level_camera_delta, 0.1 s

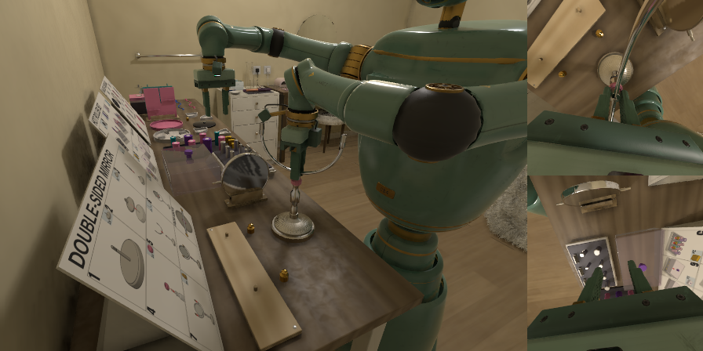R -140 206 833, 0 100 0, -88 0 -47, 45. L 85 290 588, 0 100 0, 47 0 88, 17. Camera 459, 1 45 89, 100 -2 0

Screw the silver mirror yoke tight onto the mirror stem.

R500500500 L500503500500552500483
